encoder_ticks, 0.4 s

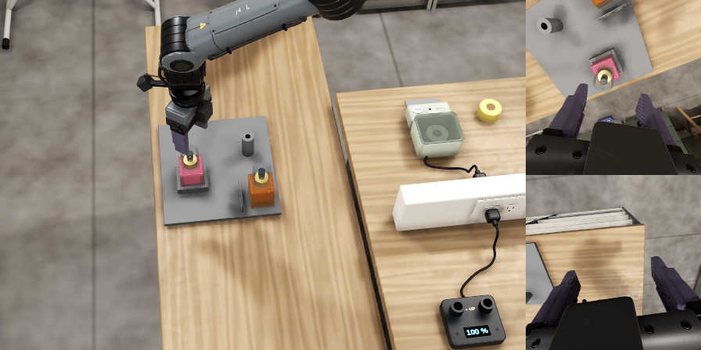R joints 16 -9 -32 81 6 -99 27, 463 17 260, 0 0 -100, 0 -100 0, 94. L joints 43 64 -71 82 -62 -14 -120, 407 469 213, 0 -1 -100, 64 76 -1, 65. Torso joints 772. Base. Camera 491 1451 1474, -13 -56 -82, -98 21 1
2230,1943,1682,2967,2119,920,2357,94,2534,2781,1236,2978,1345,1886,684,65,772,0,0,2048

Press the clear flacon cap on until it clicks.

2230,1943,1681,2967,2119,919,2358,94,2544,2838,1250,3005,1319,1918,669,65,771,0,0,2048
